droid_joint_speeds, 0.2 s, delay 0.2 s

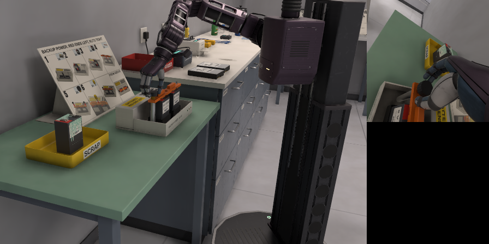R joints 112 20 -120 101 75 -40 56, 527 37 144, 0 -1 -100, 81 58 -1, 36, tips 13 15 104, 20 63 105, 6 63 106, -8 35 54, -18 33 49. Torso joints 629. Base. Camera 677 1200 484, -20 -91 -35, -98 20 4

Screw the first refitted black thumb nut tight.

[-0.61, 0.12, 0.79, -0.61, 1.28, -0.63, -2.80, 0.57, 0.000, 0.000, 0.000, 0.000, 0.000, 0.000, 0.000, 0.000, 0.000, 0.000, 0.000, 0.000, 0.000, 0.000, 0.000, 0.000, 0.000, 0.000, 0.00]
